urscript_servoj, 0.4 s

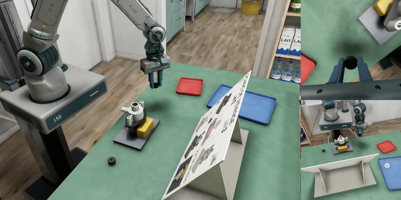R joints -17 28 25 117 -18 38 -97, 408 270 134, 0 0 -100, -49 -87 0, 26. Torso joints 540. Camera 891 -442 674, -48 66 -59, 83 56 -4
servoj([-0.3020, 0.4893, 0.4311, 2.0479, -0.3172, 0.6688, -1.6893])
rq_move(195)
set_torso([0.540])

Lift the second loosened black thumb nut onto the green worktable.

servoj([-0.4102, 0.5524, 0.3139, 2.0558, -0.3098, 0.5735, -1.3934])
rq_move(254)
